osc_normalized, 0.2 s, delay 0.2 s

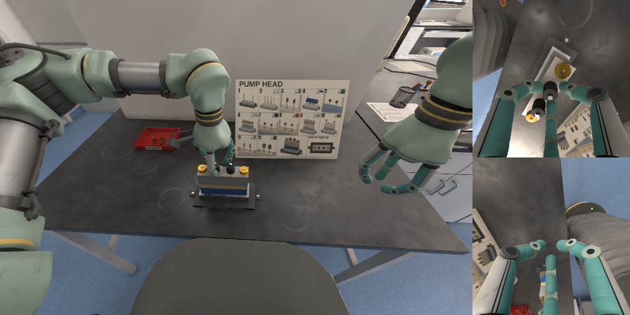R 347 -290 1038, 0 0 -100, -77 64 0, 21, tips 0 -18 147, 16 10 146, -16 9 147. L 430 78 974, 0 0 -100, 51 86 0, 31, tips 0 23 147, 20 -12 146, -21 -12 147. Base. Head 3 45. Camera 108 3 1332, 70 4 -71, 5 -100 0

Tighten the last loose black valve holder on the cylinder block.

[0.000, 0.000, 0.000, 0.000, 0.000, 0.000, 0.71, 0.000, 0.000, 0.000, 0.000, 0.000, 0.000, 0.000, 0.000, 0.000, 0.000, 0.000, 0.000, 0.001, -0.001, -0.012, 0.67, 0.000, -0.028, 0.000, -0.023, 0.012, 0.000, 0.027, 0.012, 0.001, 0.000, 0.000, 0.000, 0.000, 0.000]
